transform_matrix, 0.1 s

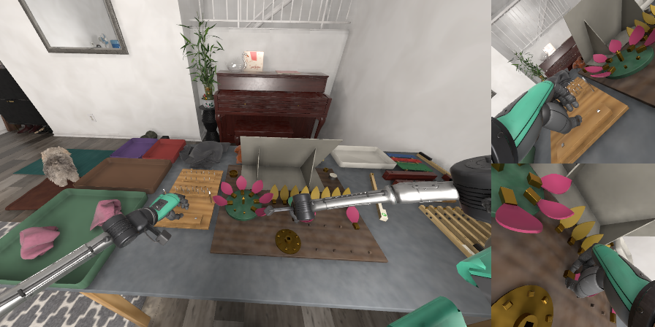R 427 -347 27, -10 -23 -97, 93 -36 -1, 2, tips 15 34 124, 16 59 125, 7 44 67, -10 40 59, -21 40 54. L 545 74 80, 34 -25 -91, -72 55 -42, 15, tips 15 -31 125, 21 -62 126, 4 -62 126, -12 -62 122, -28 -65 109. Base. Camera 109 -27 592, 76 -25 -60, -30 -95 2
right matrix: 0.346 0.934 -0.096 0.427 0.904 -0.359 -0.233 -0.347 -0.252 -0.006 -0.968 0.027; gripper: 0.002; thumb: 0.015 0.034 0.124; index: 0.016 0.059 0.125; middle: 0.007 0.044 0.067; ring: -0.010 0.040 0.059; little: -0.021 0.040 0.054
left matrix: -0.609 -0.719 0.335 0.545 -0.793 0.555 -0.252 0.074 -0.005 -0.419 -0.908 0.080; gripper: 0.015; thumb: 0.015 -0.031 0.125; index: 0.021 -0.062 0.126; middle: 0.004 -0.062 0.126; ring: -0.012 -0.062 0.122; little: -0.028 -0.065 0.109
base: 0.000 0.000 0.000

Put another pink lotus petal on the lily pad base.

right matrix: 0.346 0.933 -0.095 0.427 0.904 -0.359 -0.233 -0.347 -0.251 -0.006 -0.968 0.037; gripper: 0.000; thumb: 0.016 0.044 0.121; index: 0.018 0.048 0.121; middle: 0.007 0.044 0.064; ring: -0.010 0.041 0.058; little: -0.021 0.041 0.052
left matrix: -0.609 -0.719 0.335 0.545 -0.793 0.555 -0.252 0.074 -0.005 -0.419 -0.908 0.081; thumb: 0.015 -0.032 0.125; middle: 0.004 -0.062 0.125
